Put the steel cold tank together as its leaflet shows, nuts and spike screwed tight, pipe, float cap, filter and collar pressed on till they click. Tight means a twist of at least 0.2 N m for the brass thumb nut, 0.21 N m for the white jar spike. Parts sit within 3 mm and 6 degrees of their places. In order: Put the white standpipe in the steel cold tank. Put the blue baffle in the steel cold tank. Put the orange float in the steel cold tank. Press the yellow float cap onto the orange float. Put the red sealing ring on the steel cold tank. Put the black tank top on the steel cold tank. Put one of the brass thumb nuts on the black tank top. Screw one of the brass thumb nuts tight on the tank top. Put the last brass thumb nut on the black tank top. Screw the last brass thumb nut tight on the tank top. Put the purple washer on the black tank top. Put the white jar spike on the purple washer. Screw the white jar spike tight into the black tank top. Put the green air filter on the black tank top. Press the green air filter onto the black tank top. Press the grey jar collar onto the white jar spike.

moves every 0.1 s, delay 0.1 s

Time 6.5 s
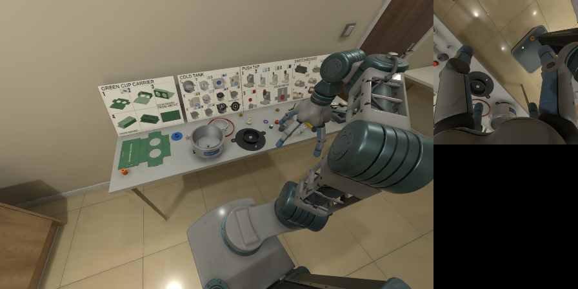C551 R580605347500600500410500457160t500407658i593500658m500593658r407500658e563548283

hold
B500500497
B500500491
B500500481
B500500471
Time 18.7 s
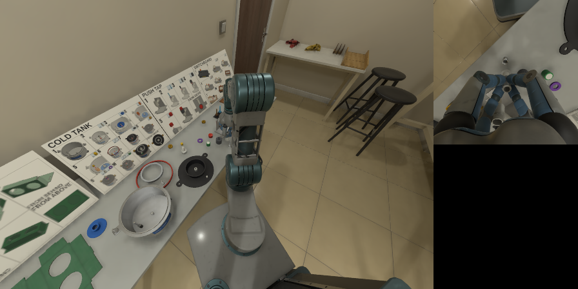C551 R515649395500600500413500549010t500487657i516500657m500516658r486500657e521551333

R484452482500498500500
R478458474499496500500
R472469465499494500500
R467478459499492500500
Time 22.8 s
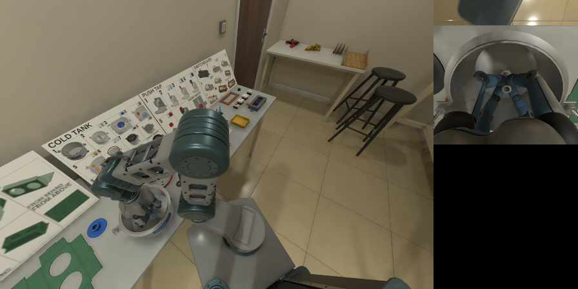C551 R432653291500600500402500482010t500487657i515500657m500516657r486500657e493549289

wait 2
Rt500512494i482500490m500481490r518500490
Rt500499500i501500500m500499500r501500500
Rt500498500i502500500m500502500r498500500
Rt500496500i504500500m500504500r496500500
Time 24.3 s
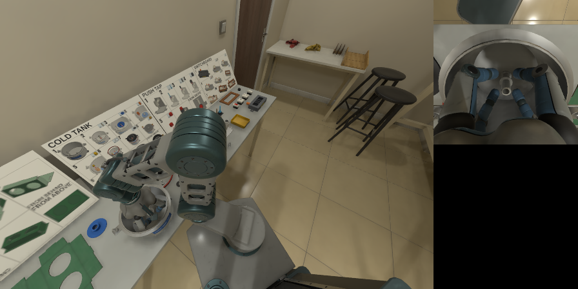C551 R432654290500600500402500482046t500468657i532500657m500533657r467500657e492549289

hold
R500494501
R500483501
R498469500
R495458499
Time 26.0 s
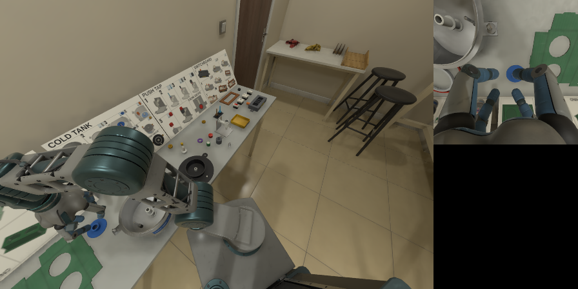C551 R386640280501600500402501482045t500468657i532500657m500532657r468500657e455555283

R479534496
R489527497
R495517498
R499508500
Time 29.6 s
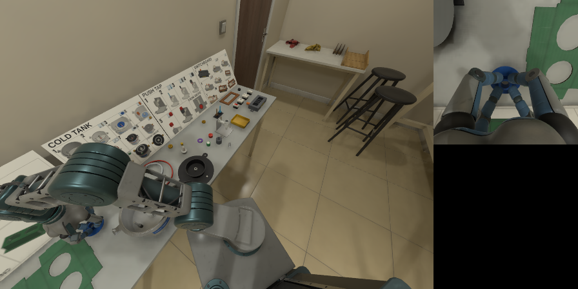C551 R378656278500600500402500482022t500479657i519500656m500520657r478500657e444561281

R530457506t500513494i482500491m500480490r521500489
R538464509t500514493i481500489m500478488r523500487
R544470510
R548476511r523500488e548486504
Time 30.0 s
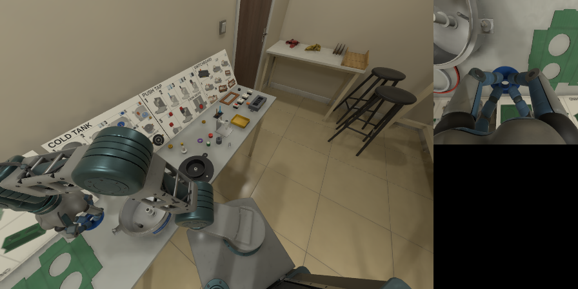C551 R390638281499600500402499482022t500480657i519500656m500520657r478500657e460553284

R550481511i481500490
R552487510
R552492511500499499500
R551500511
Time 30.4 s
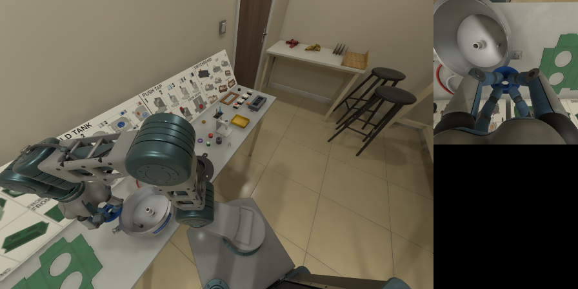C551 R410630285499600500402499482021t500480657i519500656m500520657r478500657e481548286

R548509511
R537521509
R525529507
R513529503
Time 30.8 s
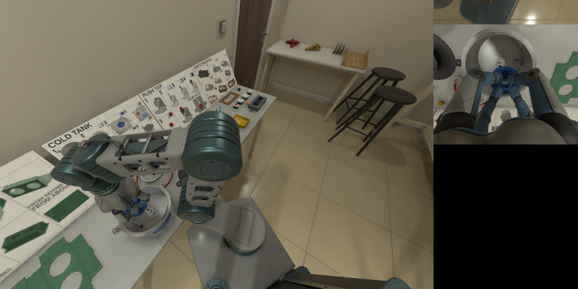C551 R428633289499600500402499482021t500480657i519500656m500520657r478500657e499550288

R506522501
R503512500
hold
hold
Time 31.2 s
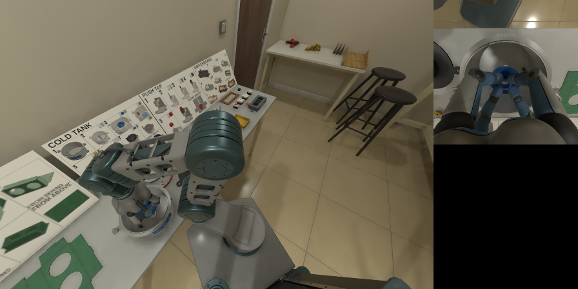C551 R432643290500600500402500482021t500480657i519500656m500520657r478500657e499550289

hold
R499503499
R499508498
R499514498i482500491r523500487
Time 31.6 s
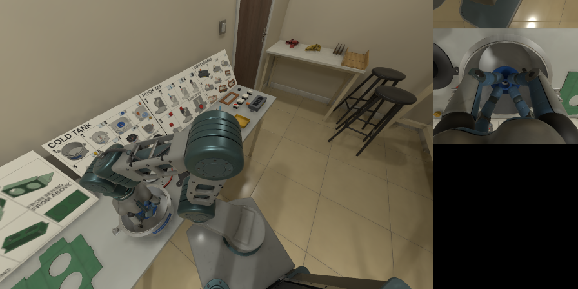C551 R432644290500600500402500482021t500480657i519500656m500520657r478500657e499550289

R499517499
R500517499
R500514499
R500508500
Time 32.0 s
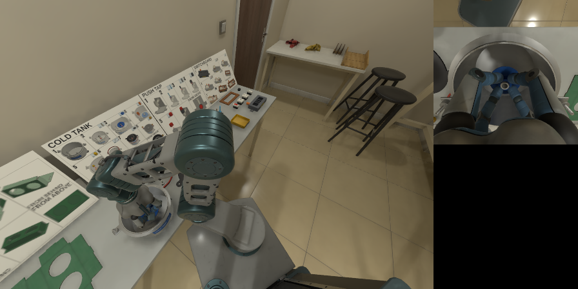C551 R432650289500600500402500482021t500480657i519500656m500520657r478500657e495549289

R499503500
hold
hold
Rt500507497i491500496m500488495r512500495
Rt500501500i500500501m500501500r500500501
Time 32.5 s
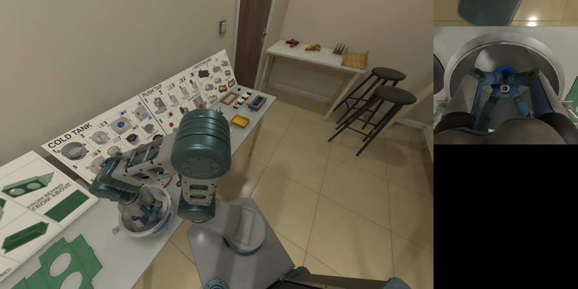C551 R432652290500600500402500482021t500480657i519500656m500520657r478500657e494549289

Rt500498500i502500500m500502500r498500500
Rt500496500i504500500m500504500r496500500
Rt500493499i508500499m500507499r494500499
Rt500493500i508500500m500507500r493500499
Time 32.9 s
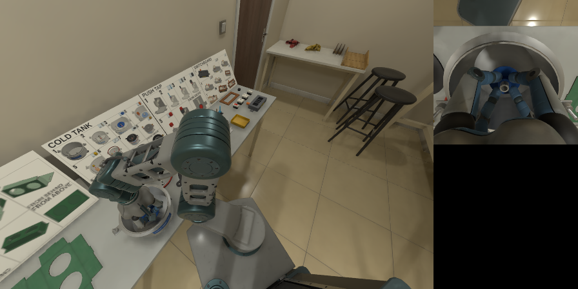C551 R432652289500600500402500482028t500476657i522500657m500523657r474500658e494549289

R501500500r496500499
Rt500498501r499500500
R500495500
R500485500
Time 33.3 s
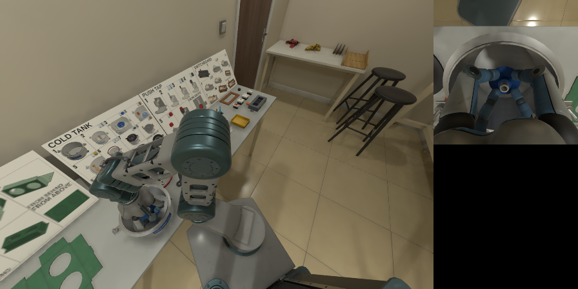C551 R432652289500600500402500482040t500470657i529500657m500529657r470500657e494549289

R501475500
R501468500
R501469500
R500476500
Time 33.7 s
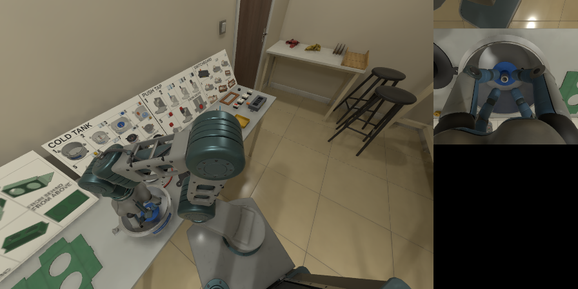C551 R432641289499600500402499482040t500470658i529500657m500529657r470500657e499550289

R500485500
hold
hold
hold
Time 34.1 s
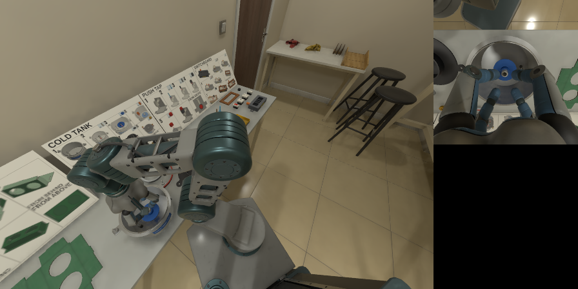C551 R432636289500600500402499482040t500470658i529500657m500529657r470500657e502551289

Rt500497501i505500502m500504502r495500502
Rt500482505i524500506m500519505r476500505
Rt500459505i554500503m500542505r447500503
Rt500446500i579500487m500553501r421500487
Rt500457496i566500482m500548496r435500482
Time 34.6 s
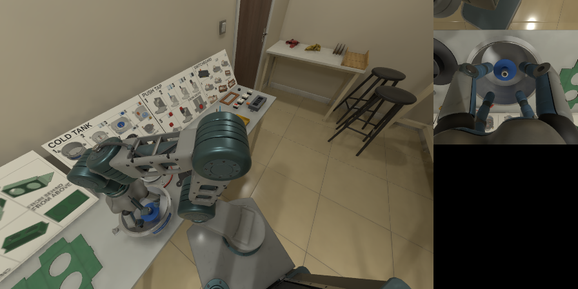C551 R432636289500600500402500482093t500442664i562500663m500554663r438500663e502551289

Rt500474494m500530494r460500483
Ri517500489
Ri512500490r488500491
Ri510500492r490500492
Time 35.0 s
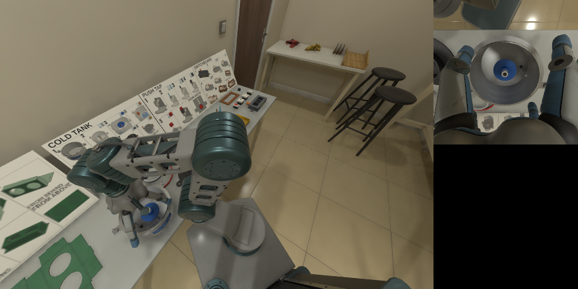C551 R432636289500600500402500482160t500408658i614500646m500592658r386500646e502551289

R498495497t500512500m500489500
R495487490t500512500m500488500
R488486477t500511500m500489500
R480493464500499500500t500510499m500490499
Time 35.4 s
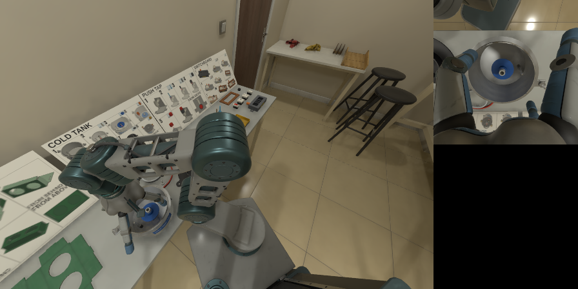C551 R431632286500600500402499482146t500418658i624500638m500583658r376500638e502551289

R474501455t500511500m500489500
R472505453500498500500t500511500m500489500
R472506454500497500500t500512500m500489500
R473506454t500511500m500489500
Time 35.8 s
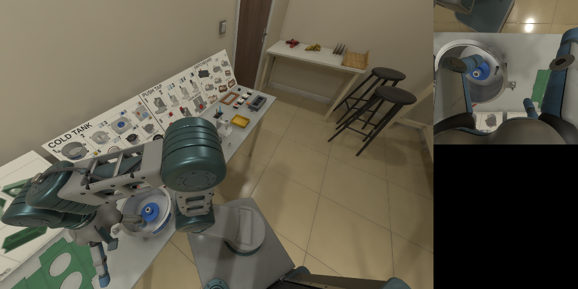C551 R420633268500600500402500480122t500430658i624500638m500572658r376500638e490549283

R473506454500498501500t500511500m500489500
R472506454499497501500t500512500m500489500
R472506454499497501500t500512500m500489500
R472506454499498501500t500512500m500488500
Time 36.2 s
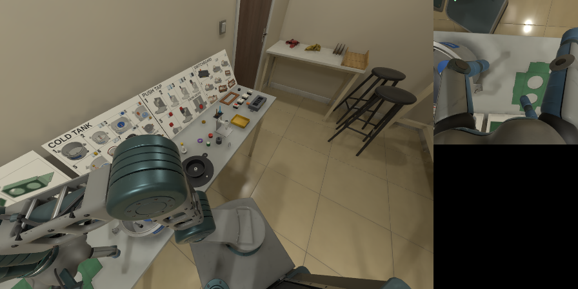C551 R409635249501600500403501476095t500445658i624500638m500559658r376500638e475549274

R472505452500498501500t500512500m500488500
R472506451500497501500t500512500m500488500
R471506452499497501500t500513500m500487500
R471505454t500512500m500487500
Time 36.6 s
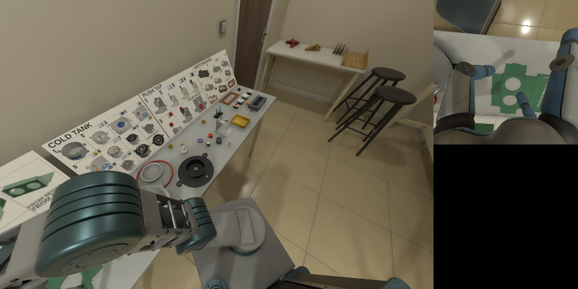C551 R397638229500600501404501473067t500460658i624500638m500546658r376500638e461553261

R471504455499498501500t500506500m500487500
R472505454500497501500t500504499m500495499
R472506454t500511496i497500502m500485495r502500502
R472507454499498501500t500504499i499500500m500494498r501500500
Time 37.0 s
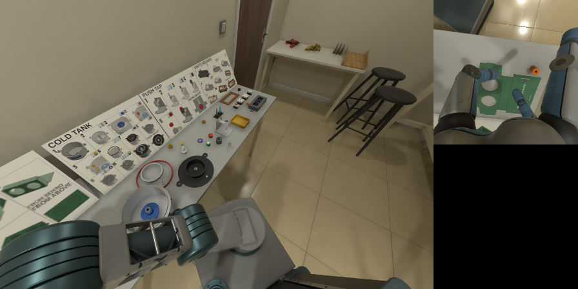C551 R387639212501600500405501470046t500468658i624500638m500533658r376500638e448562246

R474512459499498501500t500507498i497500503m500487496r503500502
R477520465t500494502i502500499m500504502r499500499
R483524475
R490523487
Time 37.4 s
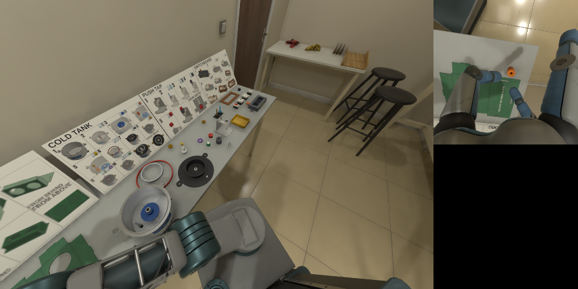C551 R376646193501600500405501468033t500473656i623500639m500525655r378500639e438578232

R495516496
hold
R499501500
hold
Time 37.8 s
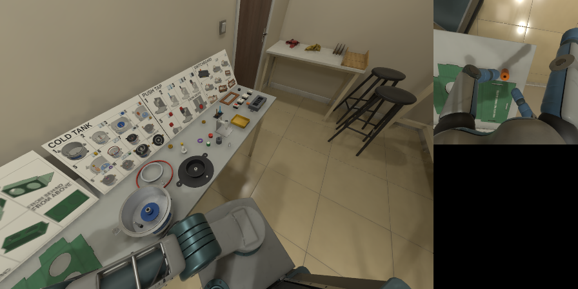C551 R374652191500600500405500468042t500469657i624500638m500530657r376500638e435584229

R500500501
R500502501
R500512502
R499523503
R499526502
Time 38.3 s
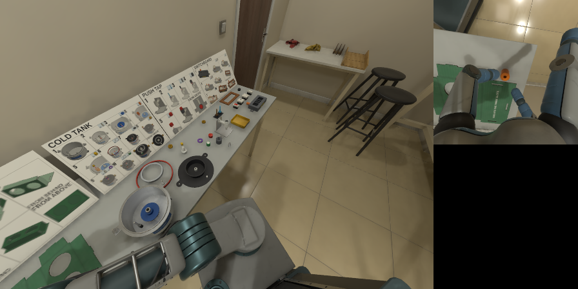C551 R374654191500600500405500468042t500469657i624500638m500530657r376500638e435584229

R499522501
R500513500
hold
hold
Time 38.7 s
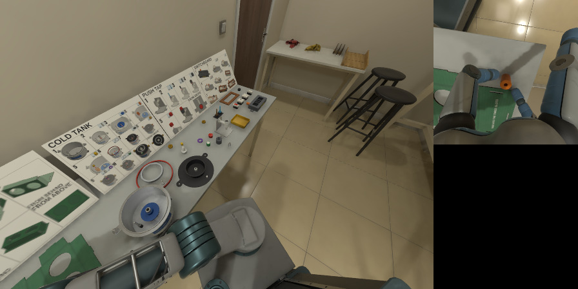C551 R373663192500600500405500468042t500469657i624500638m500530657r376500638e434586229

hold
Rt500505500m500496500
hold
Rm500496500
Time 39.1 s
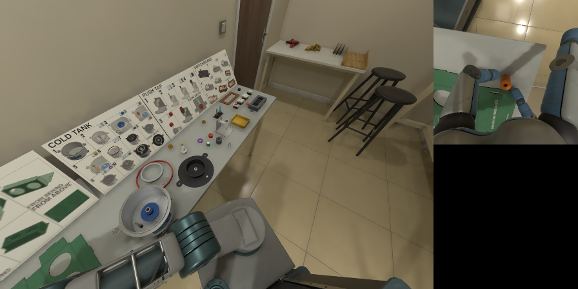C551 R373663192500600500405500468038t500472657i624500638m500529657r376500638e434586229

Rt500505500m500496500
Rt500505500m500496500
Rt500505500m500496500
Rt500505500m500496500
